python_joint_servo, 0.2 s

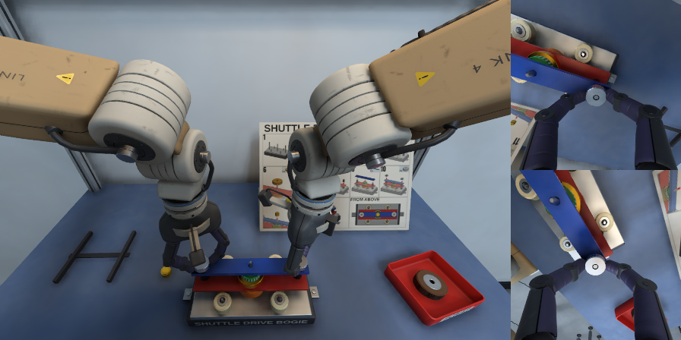R joints 138 -1 -128 107 -41 34 -131, 347 -85 128, 0 0 -100, 85 -53 0, 23, tips 0 -21 146, 0 19 146. L joints 123 8 -107 106 -69 26 121, 343 98 127, 0 0 -100, -38 92 0, 22, tips 0 20 145, 0 -19 146. Torso joints 471. Base. Camera 111 0 506, 81 -1 -59, -1 -100 0
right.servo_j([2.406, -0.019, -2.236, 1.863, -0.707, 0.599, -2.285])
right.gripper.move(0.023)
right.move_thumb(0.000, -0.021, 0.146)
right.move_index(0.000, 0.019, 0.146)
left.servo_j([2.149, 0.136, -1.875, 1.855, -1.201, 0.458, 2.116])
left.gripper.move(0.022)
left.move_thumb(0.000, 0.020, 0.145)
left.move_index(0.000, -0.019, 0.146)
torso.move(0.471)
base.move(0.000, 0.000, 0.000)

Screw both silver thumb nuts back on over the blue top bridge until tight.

right.servo_j([2.366, 0.010, -2.170, 1.861, -0.804, 0.574, -1.826])
right.gripper.move(0.008)
right.move_thumb(0.000, -0.003, 0.139)
right.move_index(0.000, -0.006, 0.135)
left.servo_j([2.196, 0.121, -1.936, 1.862, -1.126, 0.484, 1.648])
left.gripper.move(0.007)
left.move_thumb(0.000, -0.010, 0.130)
left.move_index(0.000, 0.023, 0.121)
